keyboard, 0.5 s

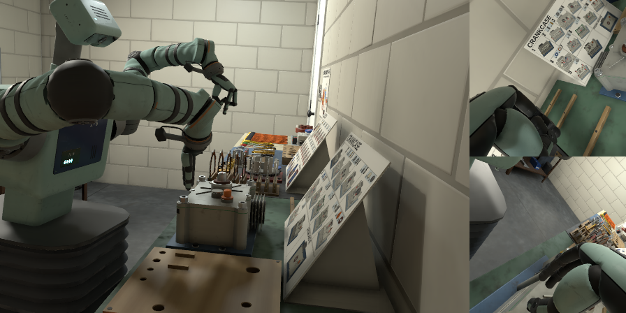R -94 245 949, 0 100 0, -13 0 99, 24, tips 13 21 104, 18 57 105, 4 57 105. L -25 99 1288, 0 100 0, -89 0 46, 0, tips 18 -37 67, 14 -40 105, 5 -37 62. Camera 1241, 1 18 98, 100 -6 0

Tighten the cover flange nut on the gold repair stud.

R> d16 r1 w120 e16 L> w1
